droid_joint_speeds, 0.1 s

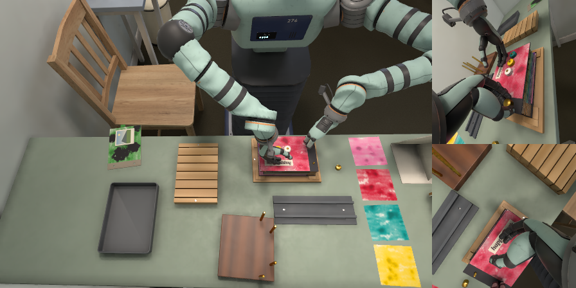R joints 127 44 -118 97 136 -46 172, 549 -2 91, 18 80 -57, -13 -55 -82, 36, tips 13 15 105, 20 63 105, 6 64 106. L joints 96 69 -85 127 76 -57 65, 479 99 72, -1 2 -100, -74 67 2, 12, tips 13 -26 104, 20 -51 105, 5 -51 105. Torso joints 151. Base. Camera 892 -163 883, -45 -6 -89, -2 100 -5

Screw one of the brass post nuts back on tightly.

[0.01, 0.01, 0.00, 0.00, 0.01, -0.01, 0.00, 0.51, 0.000, 0.000, 0.000, 0.000, 0.000, 0.000, 0.000, 0.000, 0.000, -0.16, -0.06, 0.21, -0.67, 2.24, 0.32, -3.79, 1.00, 0.002, -0.011, 0.000, 0.000, 0.000, 0.000, 0.000, 0.000, 0.000, -0.003, 0.000, 0.000, 0.00]
